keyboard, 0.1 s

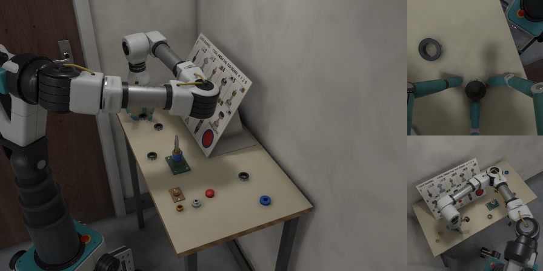R -232 863 1241, 0 100 0, -86 0 52, 46, tips 0 -29 200, 25 15 199, -26 14 199. Base. Camera 875, 0 61 79, 100 0 0

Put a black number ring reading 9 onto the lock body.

> x9
